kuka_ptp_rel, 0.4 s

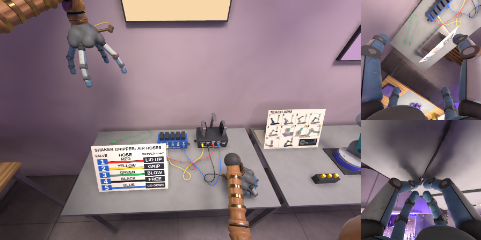R joints 64 -3 -55 101 -37 -106 52, 459 -432 37, -23 -52 -82, 42 -82 40, 23, tips 0 -22 179, 22 0 179, 0 21 179, -21 0 179. L joints 46 106 -78 76 -77 105 -57, 765 336 657, 0 0 -100, 0 -100 0, 195, tips 0 110 179, 110 0 179, 0 -110 179, -110 0 179. Torso joints 515. Base. Camera 119 -1 964, 72 -3 -70, -4 -100 0

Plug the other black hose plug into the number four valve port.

R: PTP_REL {A1 0.63, A2 -0.49, A3 1.65, A4 0.39, A5 -0.49, A6 1.93, A7 -2.79}
R: GRIP(23.1)
